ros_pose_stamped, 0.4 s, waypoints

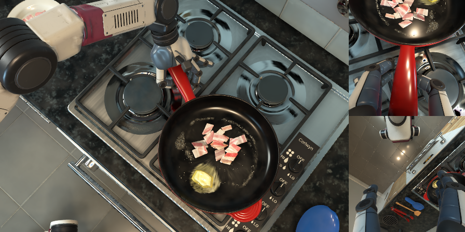R 456 65 318, 0 0 -100, 0 100 0, 126, tips 0 -75 145, 23 74 147, 0 74 147, -23 74 147. L 596 513 55, 19 -47 -86, -93 -38 0, 0, tips 0 1 133, 23 -14 143, 0 -14 143, -23 -100 132. Camera 552 150 978, 2 30 -95, 100 -8 0
right_pose: {position: {x: 0.4556, y: 0.0654, z: 0.3182}, orientation: {x: 0.000, y: 1.000, z: 0.000, w: 0.000}}
right_gripper: {position: 0.1261}
right_thumb: {thumb_x: 0.0000, thumb_y: -0.0753, thumb_z: 0.1451}
right_index: {index_x: 0.0230, index_y: 0.0736, index_z: 0.1467}
right_middle: {middle_x: 0.0000, middle_y: 0.0736, middle_z: 0.1467}
right_ring: {ring_x: -0.0230, ring_y: 0.0736, ring_z: 0.1467}
left_pose: {position: {x: 0.5963, y: 0.5133, z: 0.0554}, orientation: {x: 0.799, y: -0.539, z: 0.220, w: 0.148}}
left_gripper: {position: 0.0000}
left_thumb: {thumb_x: 0.0000, thumb_y: 0.0007, thumb_z: 0.1328}
left_index: {index_x: 0.0230, index_y: -0.0139, index_z: 0.1427}
left_middle: {middle_x: 0.0000, middle_y: -0.0140, middle_z: 0.1425}
left_ring: {ring_x: -0.0230, ring_y: -0.0995, ring_z: 0.1319}

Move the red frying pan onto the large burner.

right_pose: {position: {x: 0.4555, y: 0.0651, z: 0.3181}, orientation: {x: 0.000, y: 1.000, z: 0.000, w: 0.000}}
left_thumb: {thumb_x: 0.0000, thumb_y: -0.0210, thumb_z: 0.1160}
left_index: {index_x: 0.0230, index_y: 0.0055, index_z: 0.1331}
left_middle: {middle_x: 0.0000, middle_y: 0.0011, middle_z: 0.1355}
left_ring: {ring_x: -0.0230, ring_y: -0.1034, ring_z: 0.1280}
